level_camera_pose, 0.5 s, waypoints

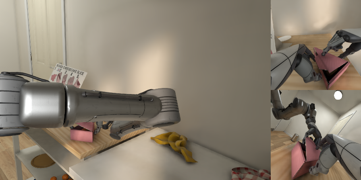R -199 466 969, -44 83 34, -65 -56 51, 45, tips 12 9 134, 16 93 135, 7 47 80, -11 43 71. L -272 477 991, 45 86 -23, -45 0 -89, 29, tips 13 -19 134, 16 -81 135, 6 -47 80, -11 -43 72. Base. Camera 527, 2 27 96, 100 -6 0
R450616492456583534435444551045t500500500i500500500m500500500r500500500 L432619498545586477455500411029t500500500i500500500m500500500r500500500 B500500500

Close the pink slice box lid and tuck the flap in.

R450617492458584533434446552045t500501500m500500499 L425615501545586477455500411018t502493500i500508500
